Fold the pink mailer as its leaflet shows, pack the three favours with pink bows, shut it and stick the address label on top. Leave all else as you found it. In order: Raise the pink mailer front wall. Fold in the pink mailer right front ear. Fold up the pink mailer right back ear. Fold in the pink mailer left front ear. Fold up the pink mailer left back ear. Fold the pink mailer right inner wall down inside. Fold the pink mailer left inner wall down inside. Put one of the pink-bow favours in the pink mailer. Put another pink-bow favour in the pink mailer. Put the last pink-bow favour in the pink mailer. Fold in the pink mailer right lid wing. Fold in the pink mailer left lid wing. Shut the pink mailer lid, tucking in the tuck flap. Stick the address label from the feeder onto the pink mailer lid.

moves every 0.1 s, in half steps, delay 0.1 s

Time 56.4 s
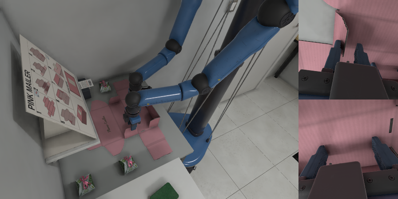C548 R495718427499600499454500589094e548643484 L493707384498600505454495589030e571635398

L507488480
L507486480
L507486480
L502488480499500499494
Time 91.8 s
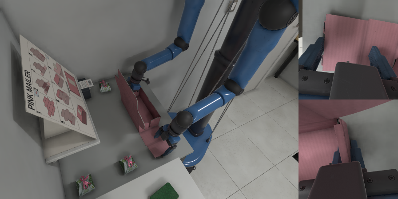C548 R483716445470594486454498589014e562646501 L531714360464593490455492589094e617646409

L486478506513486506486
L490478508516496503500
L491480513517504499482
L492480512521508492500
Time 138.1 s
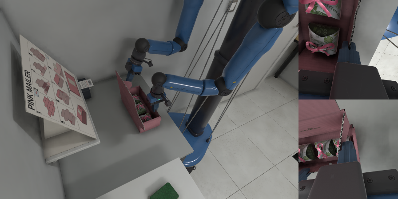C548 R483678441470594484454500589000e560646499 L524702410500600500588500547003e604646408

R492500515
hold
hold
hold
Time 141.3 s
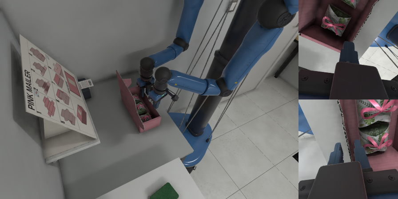C548 R509702440500600500411500454020e562646500 L523686402495600505567500575000e603646407

L495482461506450505500
L495482461506450505500
L495482461506450505500
L494482459506450505500
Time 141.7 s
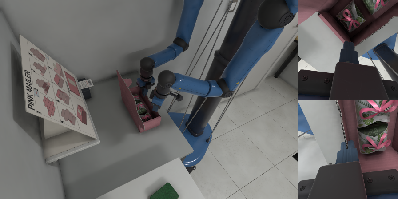C548 R509702440500600500411500454003e562646500 L522682394489599507533497594000e604646406

L494482459507450507500
L495482461507450507500
L495482461506452505500
L495480461506452505500
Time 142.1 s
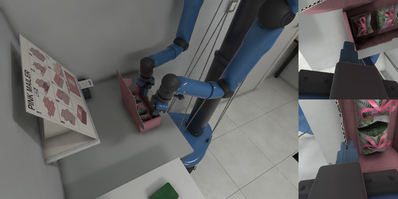C548 R509702440500600500411500454003e562646500 L521678385482598507495492600000e604646404

L492482464506450505500
L485482463506452505500
L469478456506466500500
L452476451505480494500
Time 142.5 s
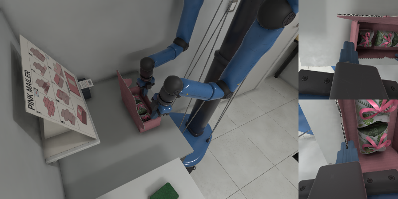C548 R509702440500600500411500454003e562646500 L518674376476597504460487591000e602645403

L431474451505490491500
L421478456507498490500
L433504472505502491500
L456534490502502491500
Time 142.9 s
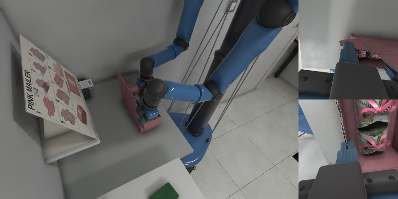C548 R509702440500600500411500454003e562646500 L503669366483598507454485588000e583640394

L476552503503502494500
L489552509503502497500
L496534507
hold
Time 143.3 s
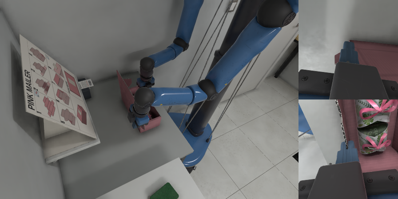C548 R509702440500600500411500454003e562646500 L498680366488599510454486588000e577637391

hold
hold
hold
L526498504496500504500
L550498510493498510500
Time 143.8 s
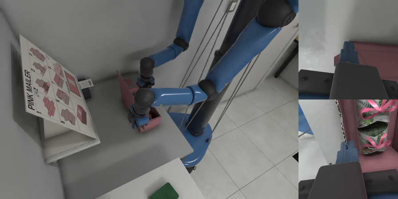C548 R509702440500600500411500454003e562646500 L498680366487599509455486588000e577637392

L556496516490498520500
L549494520486496525500
R500500500500502500500 L543492533484496518500
L535492548483498509500
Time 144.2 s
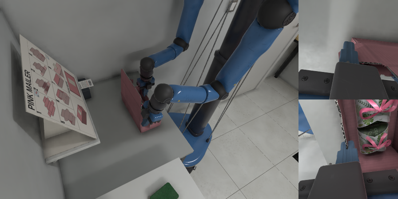C548 R509702440500600500412500453003e562646500 L510679370472596500454487588000e595644399

L523494558483500504500
L509496562484500499500
L496496561489500498500
L485498559492500500500
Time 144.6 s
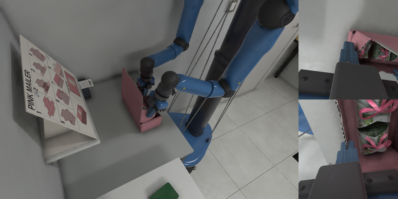C548 R509702440500600500412500453003e562646500 L514678383470595487454497589000e606646406

L470500554494500500500
R501500499 L457502550
L451502534
L450502517501502501500
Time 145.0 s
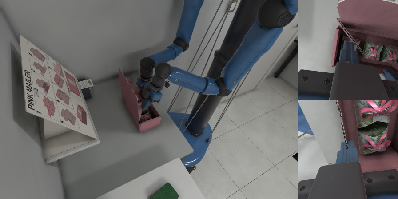C548 R509702440500600500411500455003e562646500 L507678394470594484454501589000e602645407

L452504505
L460504499
L477502498
hold
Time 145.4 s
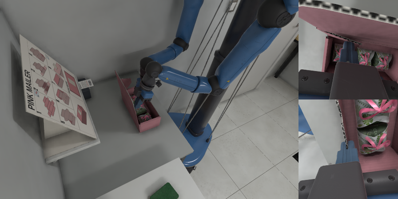C548 R509702440500600500411500455003e562646500 L497679395470594484454500589000e593644407

hold
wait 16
L501500499
L516498501
L531496501
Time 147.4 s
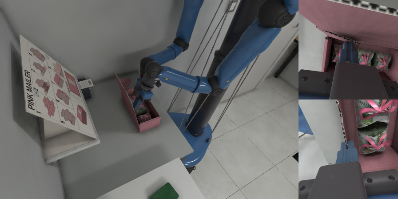C548 R509702440500600500411500455003e562646500 L497679395470594484455500589000e592644407

L540496501
L541494496
L536496490
L533498484
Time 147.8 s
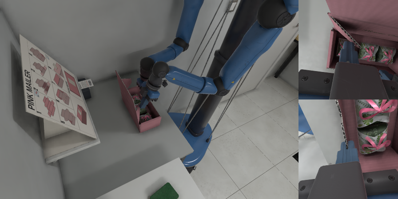C548 R509702440500600500411500454003e562646500 L506678394469594484455500589000e599645407

L529500477
L527500473
L520500472501500499500
L516500474503500497500
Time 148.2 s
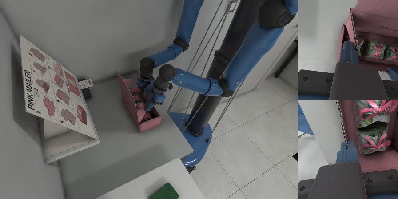C548 R509702440500600500411500454003e562646500 L512678389470594485455500589000e605646407

L510500474
L507500477501500499500
L504500487
hold
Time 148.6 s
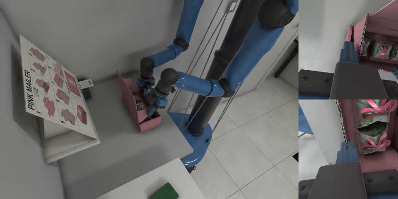C548 R509702440500600500411500454003e562646500 L514678384471595486455499589000e606646406

hold
L501454493497498503500
L501410487495500506540
L495408490490510505540
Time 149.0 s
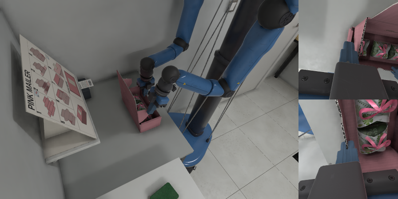C548 R509702440500600500411500454003e562646500 L514671383469594485454499589000e606646406

L490426496487522502540
L487444502483536498540
L488458505480544495540
L485464508478548494500
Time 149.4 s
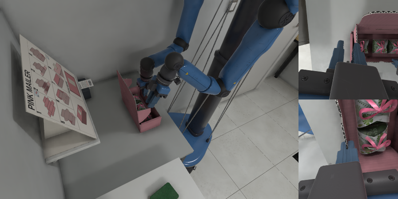C548 R509702440500600500411500454003e562646500 L512656382465592482474509596028e599645405

L485466508477548493500
L483468509478548494500
L482470511478548494500
L479472511478548494500
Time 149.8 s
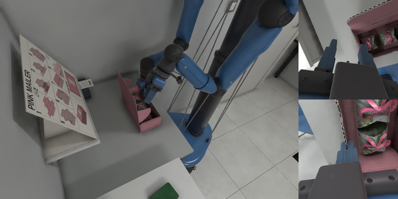C548 R509702440500600500411500454003e562646500 L509648384462590480511526596046e594644405

L478478512480548493500
L471482517482548490500
L461486522485548484500
L453492528486548482500
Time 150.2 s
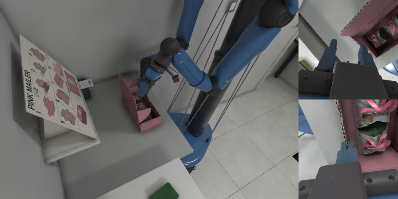C548 R509702440500600500411500454003e562646500 L503644387461590481547537580046e588642405

L451498531488548481500
L452506529488548481500
L456512528488546481500
L471528520495530482500
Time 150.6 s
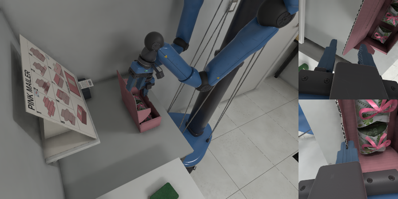C548 R509702440500600500411500454003e562646500 L492644394469594485578534553046e575638406

L488544511503514484500
L499554507508504485500
L504552504508500488500
L504532501504500493500
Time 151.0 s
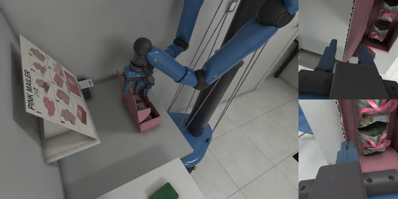C548 R509702440500600500411500454003e562646500 L489654397480597489587523545046e571635406

hold
L500500500
hold
L501500501500500500460
L507498504500500500460
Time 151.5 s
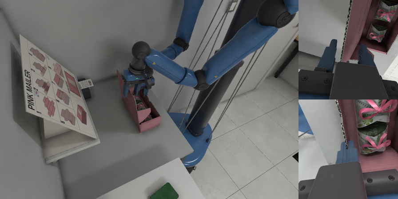C548 R509702440500600500411500454003e562646500 L490657397482598490587521545046e572636406

L512498505501500501460
L513500506
L515500508500500500460
L515498508500500500472
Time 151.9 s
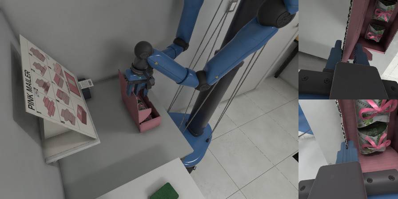C548 R509702440500600500411500454003e562646500 L492657398481598491587521545021e573637406

L513498506
L507498504
L503500503499500501500
L504502504492500515500
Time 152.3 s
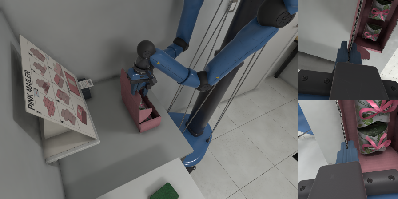C548 R509702440500600500411500454003e562646500 L494657399481598491587521545007e575638406

L509504505486500528500
L512506505482498532500
L510508504482498535500
L509510505482500535500
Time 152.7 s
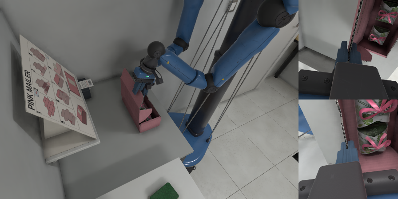C548 R509702440500600500411500454003e562646500 L496657400463591482581541542007e586642408

L507510504482500532500
L507512504482500532500
L507514504483498533500
L507516504483498533500
